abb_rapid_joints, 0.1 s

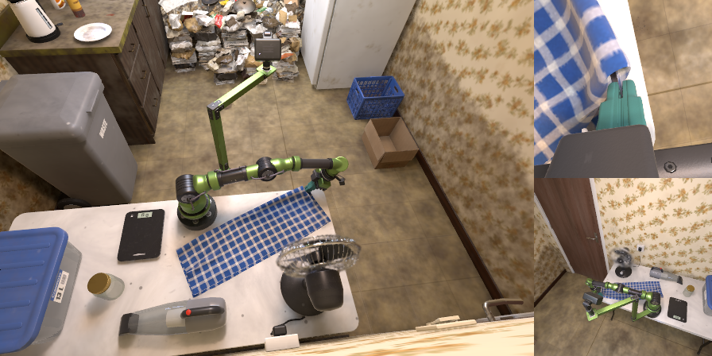R joints -52 77 -14 24 -36 137 133, 325 403 779, -35 -31 -89, -67 74 1, 2. Camera 534 -223 1819, -32 44 -84, 78 62 3
MoveAbsJ [-52.5,76.9,-14.0,23.9,-35.5,137.2,132.7], vmax, fine, tool0;
g_MoveTo 1.9;

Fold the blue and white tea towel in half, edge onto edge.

MoveAbsJ [-52.5,74.2,-13.7,27.9,-33.7,134.0,135.1], vmax, fine, tool0;
g_MoveTo 0.4;
